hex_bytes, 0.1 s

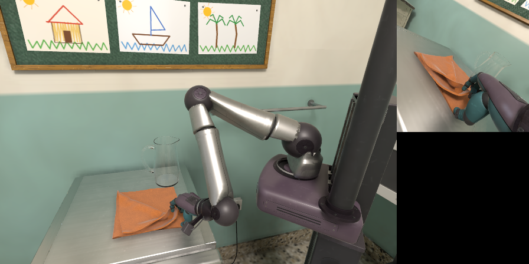R -65 548 583, -29 91 30, -63 -42 65, 29, tips 15 18 123, 15 79 125, 7 44 73, -10 41 63, -21 40 57. Camera 576, 0 36 93, 100 -1 0

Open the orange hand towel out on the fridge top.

8138197BB81B8187ED8EC7F67F47FB8008008008008008008017F3812800800800
